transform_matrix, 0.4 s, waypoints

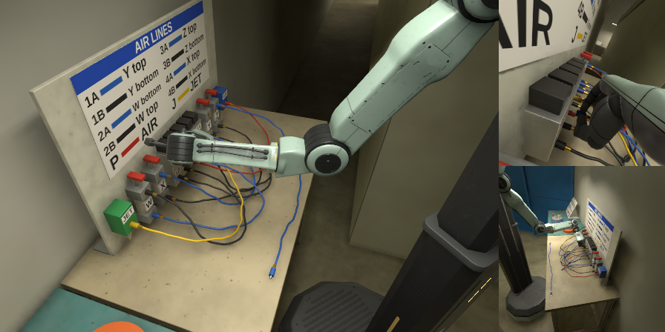R 540 387 106, 36 5 -93, 62 -76 20, 0, tips 22 43 129, 24 68 131, 8 54 75, -14 52 67. Base. Camera -246 604 762, 66 -36 -66, -48 -88 0
matrix: 0.697 0.621 0.360 0.540 0.650 -0.758 0.049 0.387 0.303 0.200 -0.932 0.106; gripper: 0.000; thumb: 0.022 0.043 0.129; index: 0.024 0.068 0.131; middle: 0.008 0.054 0.075; ring: -0.014 0.052 0.067
base: 0.000 0.000 0.000

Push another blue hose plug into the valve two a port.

matrix: 0.699 0.618 0.360 0.551 0.647 -0.761 0.049 0.399 0.304 0.198 -0.932 0.108; thumb: 0.024 0.055 0.123; index: 0.026 0.057 0.125; middle: 0.008 0.054 0.076
